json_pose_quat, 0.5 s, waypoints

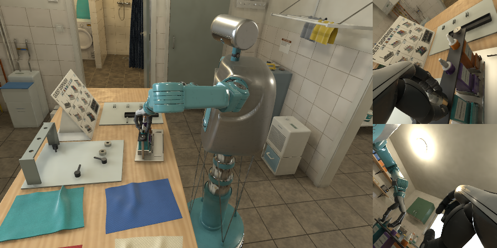R 332 -189 203, 40 84 -37, 16 33 93, 22, tips 17 21 106, 17 72 108, 6 44 74. L 427 146 149, -1 1 -100, -86 51 1, 25, tips 15 -27 124, 24 -66 125, 6 -68 125. Base. Camera 143 1079 740, 7 -87 -49, -99 -13 8
{"right": {"position": [0.332, -0.189, 0.203], "rotation": [0.125, 0.186, 0.807, 0.546], "gripper": 0.022, "thumb": [0.017, 0.021, 0.106], "index": [0.017, 0.072, 0.108], "middle": [0.006, 0.044, 0.074]}, "left": {"position": [0.427, 0.146, 0.149], "rotation": [0.001, -0.494, 0.869, 0.006], "gripper": 0.025, "thumb": [0.015, -0.027, 0.124], "index": [0.024, -0.066, 0.125], "middle": [0.006, -0.068, 0.125]}, "base": [0.000, 0.000, 0.000]}

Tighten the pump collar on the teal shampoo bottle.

{"right": {"position": [0.332, -0.189, 0.204], "index": [0.017, 0.073, 0.108]}, "left": {"position": [0.427, 0.147, 0.150], "rotation": [0.003, -0.211, 0.977, 0.003], "gripper": 0.010, "thumb": [0.016, -0.048, 0.118], "index": [0.022, -0.056, 0.122], "middle": [0.006, -0.056, 0.121]}}
